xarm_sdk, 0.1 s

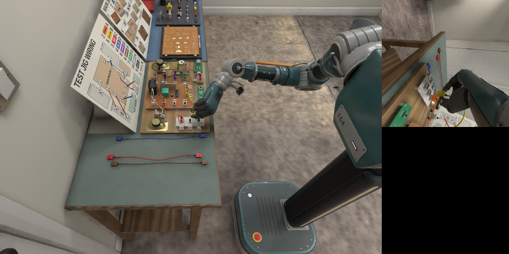R 462 -240 856, 79 2 -61, 1 100 5, 3, tips 15 34 124, 16 59 125, 7 45 63, -10 43 56, -22 41 51. Base. Camera 498 308 1550, -3 -57 -82, -100 3 1
arm.set_servo_cartesian([461.9, -240.4, 855.9, 175.3, 52.0, 175.6])
arm.set_gripper_position(29)
arm.move_thumb(15.1, 33.8, 124.1)
arm.move_index(15.6, 59.3, 125.4)
arm.move_middle(6.9, 44.8, 62.8)
arm.move_ring(-10.1, 42.6, 55.9)
arm.move_little(-21.6, 41.4, 51.2)
base.move(0.0, 0.0, 0.0)

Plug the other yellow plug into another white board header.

arm.set_servo_cartesian([471.1, -239.0, 847.3, 175.4, 52.1, 175.7])
arm.set_gripper_position(0)
arm.move_thumb(16.9, 48.3, 119.2)
arm.move_index(17.6, 45.6, 120.6)
arm.move_middle(6.9, 44.8, 62.7)
arm.move_ring(-10.6, 42.2, 56.4)
arm.move_little(-20.9, 40.6, 52.0)
base.move(-0.1, -0.1, 0.0)
